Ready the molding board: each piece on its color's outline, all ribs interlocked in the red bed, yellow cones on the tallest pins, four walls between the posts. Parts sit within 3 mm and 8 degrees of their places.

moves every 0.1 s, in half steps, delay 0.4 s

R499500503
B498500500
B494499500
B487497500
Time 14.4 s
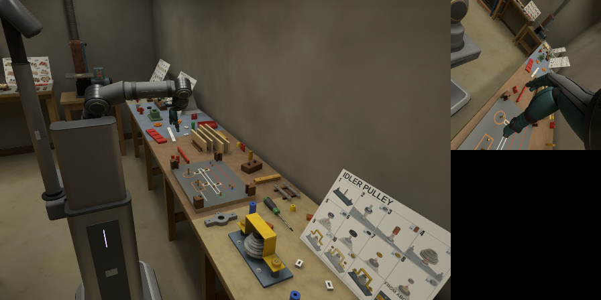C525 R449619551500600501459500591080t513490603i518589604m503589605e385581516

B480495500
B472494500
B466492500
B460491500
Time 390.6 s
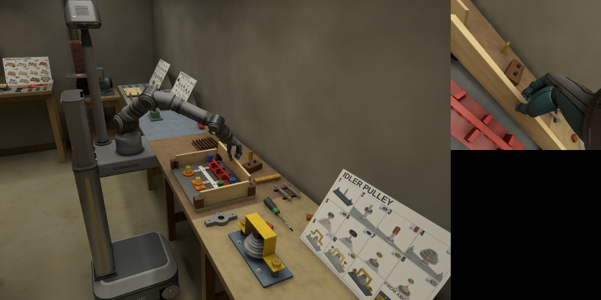C525 R513666571497600495589505545007t513529605i518548605m503548605e419594573

hold
R501496502
R501492502497500499500
R501490502494500499500
R501488502
R500488500494500499500
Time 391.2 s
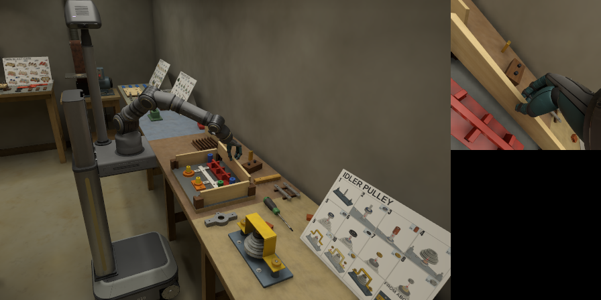C525 R513667571496600495589505545007t513529605i518548605m503548605e419594573

R502488499494502499500
R502490499494500499500
R501490502494500499500
R501490502494500499500
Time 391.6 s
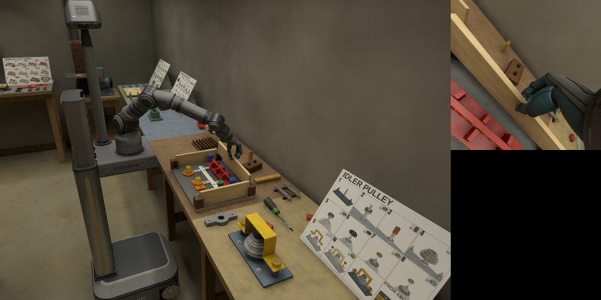C525 R513665571497600493589506545007t513529605i518548605m503548605e419594574

R501490502496500498500
R500492500496500498500
hold
hold
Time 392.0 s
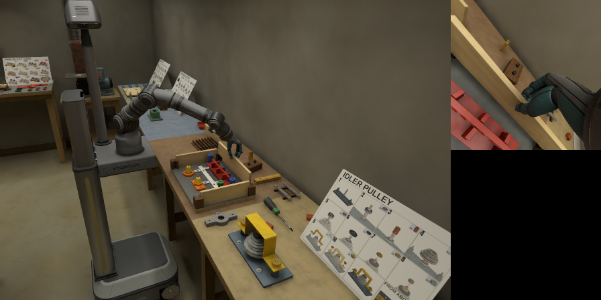C525 R513664571497600491589507544007t513529605i518548605m503548605e419593575

hold
R499500503
hold
R499502503
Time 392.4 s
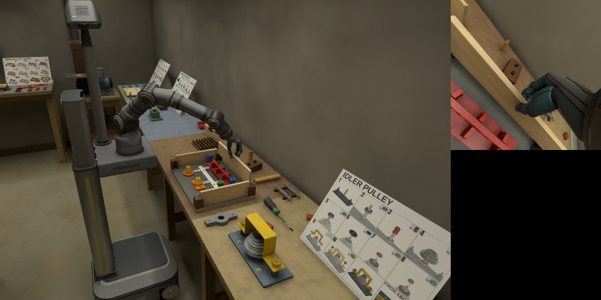C525 R513663571498599488589507544007t513529605i518548605m503548605e419592576

R501504502
R501506502
R500508500
hold
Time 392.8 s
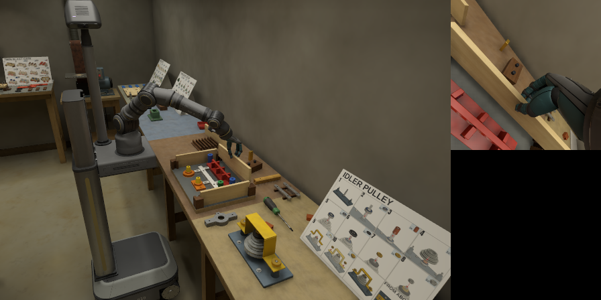C525 R513663571498599488589507544007t513529605i518548605m503548605e418591576

R500502500
hold
hold
hold
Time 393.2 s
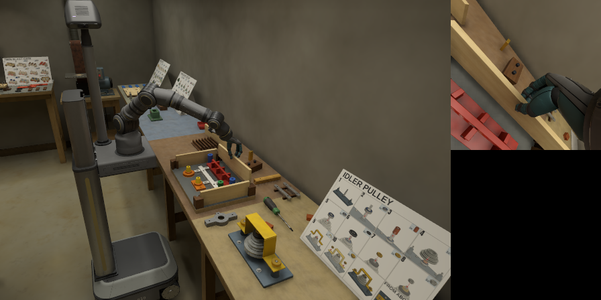C525 R513664571498599488589507544007t513529605i518548605m503548605e419592576

R499498503
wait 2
R499498503502498499500
R499498503
hold
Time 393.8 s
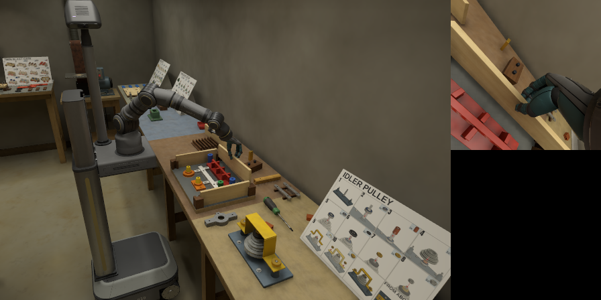C525 R513665571498599488589507544007t513529605i518548605m503548605e419592576

hold
hold
hold
hold
